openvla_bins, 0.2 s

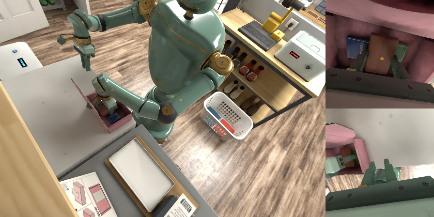R -387 -210 779, -20 74 65, -70 -57 43, 22. L -294 -2 818, -22 49 84, -65 -72 25, 57. Base. Camera 785, 22 -49 -85

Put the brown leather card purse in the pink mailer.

128 128 128 128 128 128 52 128 128 127 128 128 128 167 128 128 128
